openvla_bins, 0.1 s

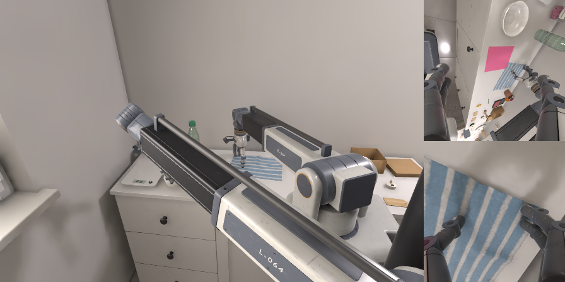R 142 91 1256, 4 86 50, -18 -49 85, 82, tips 0 -53 145, 12 47 147, -12 46 147. L -132 65 851, 33 51 79, -10 -82 57, 126, tips 0 75 145, 12 -74 147, -12 -74 147. Camera 1478, -5 -89 -46

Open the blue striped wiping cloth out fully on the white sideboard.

127 127 129 128 128 128 183 128 127 128 128 130 128 128 129 128 128 128 128 128 128 128 255 128 128 128 128 128 128 128 128 128
